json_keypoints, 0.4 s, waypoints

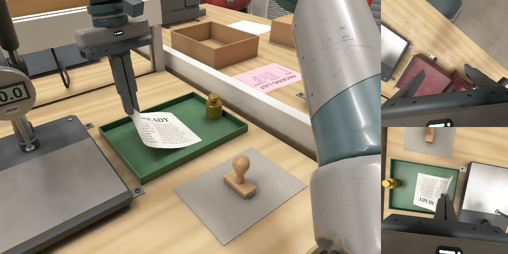R 432 -603 109, -10 10 -99, 69 72 0, 2. L 678 -79 245, 0 0 -100, 0 100 0, 128. Camera 213 -121 409, 16 -81 -57, -99 -17 -3
{"right": {"points": [444.6, -614.2, 227.5, 424.7, -610.5, 108.7, 439.7, -594.9, 108.7]}, "left": {"points": [678.4, -79.4, 364.9, 677.9, -5.1, 245.1, 678.1, -153.1, 244.8]}}

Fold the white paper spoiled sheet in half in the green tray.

{"right": {"points": [424.8, -622.6, 278.4, 408.0, -624.1, 159.0, 426.6, -607.2, 158.8]}, "left": {"points": [678.5, -80.1, 364.9, 678.0, -5.8, 245.1, 678.2, -153.8, 244.8]}}
